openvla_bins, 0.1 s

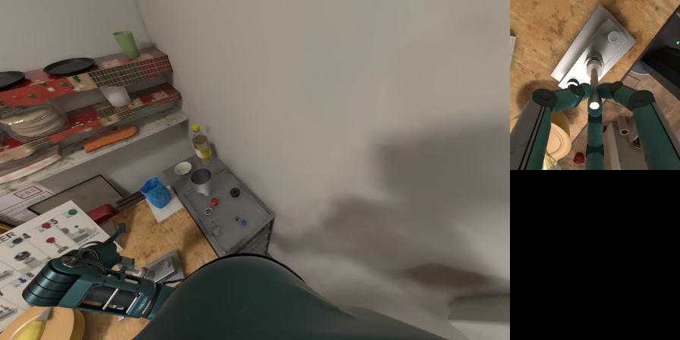R -416 310 537, 1 62 78, 66 58 -47, 6, tips 0 -12 152, 10 6 152, -8 5 152. Base. Head -10 50. Camera 1686, 0 -64 -77

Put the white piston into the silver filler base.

128 129 129 128 128 128 0 128 128 128 128 128 128 128 128 128 128 128 128 128 128
